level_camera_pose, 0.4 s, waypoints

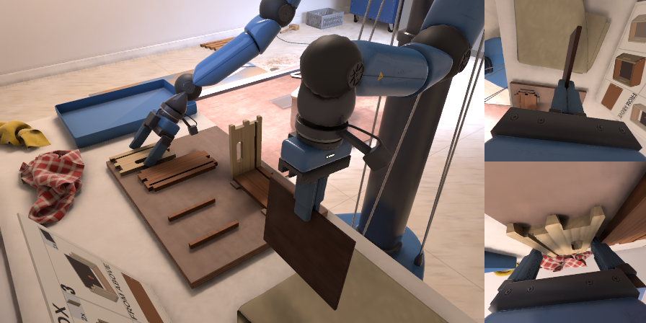R -282 581 895, -59 70 -40, 57 0 -82, 94. L 96 393 449, -5 100 -4, -82 -7 -57, 5. Base. Camera 617, 0 56 83, 100 1 0
R430645474441570460557500418094 L524598362495600496418493443005 B500500500

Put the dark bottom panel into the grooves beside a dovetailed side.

R430646474441570460557500418079 L524598362495600496418493443000
